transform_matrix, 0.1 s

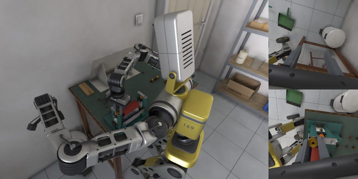R 280 135 183, 0 0 -100, 100 2 0, 22. L 480 371 142, 1 0 -100, 96 -30 1, 60. Base. Camera -56 574 805, 37 -66 -65, -86 -50 2
right matrix: -0.024 1.000 0.000 0.280 1.000 0.024 0.002 0.135 0.002 0.000 -1.000 0.183; gripper: 0.022
left matrix: 0.296 0.955 0.007 0.480 0.955 -0.296 0.001 0.371 0.002 0.006 -1.000 0.142; gripper: 0.060
base: 0.000 0.000 0.000

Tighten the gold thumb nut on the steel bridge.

right matrix: 0.456 0.890 0.000 0.281 0.890 -0.456 0.002 0.137 0.002 0.000 -1.000 0.182; gripper: 0.017
left matrix: 0.297 0.955 0.007 0.481 0.955 -0.297 0.000 0.371 0.002 0.006 -1.000 0.141
